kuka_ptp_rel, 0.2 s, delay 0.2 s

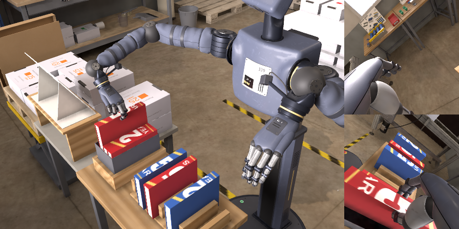R joints 98 64 -113 71 138 -80 -94, 506 -400 269, -6 2 -100, -3 100 2, 28, tips 15 26 124, 24 69 125, 7 69 125, -10 43 56, -22 42 51. L joints 89 68 -50 103 78 -98 30, 513 372 526, 0 0 -100, -100 0 0, 96, tips 15 12 123, 21 -106 124, 4 -106 125, -13 -107 122, -28 -104 102. Torso joints 806. Camera 1057 779 1142, -47 -67 -57, -80 60 -6

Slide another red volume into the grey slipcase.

R: PTP_REL {A1 -2.29, A2 -0.91, A3 -1.71, A4 -0.86, A5 1.67, A6 3.04, A7 -3.11}
R: GRIP(12.7)
L: PTP_REL {A1 0.07, A2 0.03, A3 0.05, A4 -0.03, A5 0.06, A6 -0.07, A7 -0.04}
